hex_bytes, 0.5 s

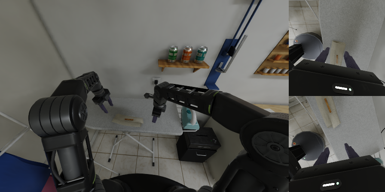R 74 528 408, -5 98 17, 28 -15 95, 60. L -264 529 488, 13 99 6, 33 -10 94, 59. Camera 1560, 0 65 76, 100 0 0

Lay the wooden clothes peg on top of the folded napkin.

done
